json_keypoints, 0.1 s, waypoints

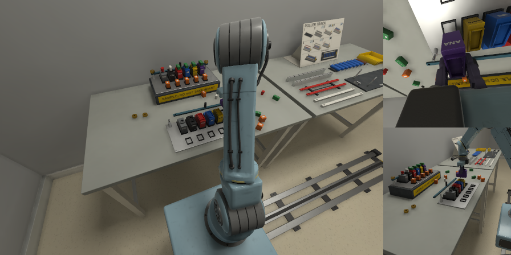R 501 -233 119, 0 -1 -100, -2 100 -1, 29. Base. Head -20 50. Camera 12 157 615, 60 -23 -77, -35 -94 0
{"arm": {"points": [500.5, -232.5, 238.9, 501.3, -257.9, 119.1, 500.3, -209.0, 118.8]}, "base": [0.0, 0.0, 0.000], "head": [-0.357, 0.872]}

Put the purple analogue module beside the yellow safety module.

{"arm": {"points": [499.8, -236.4, 208.7, 500.2, -247.7, 88.8, 499.8, -227.3, 88.6]}}
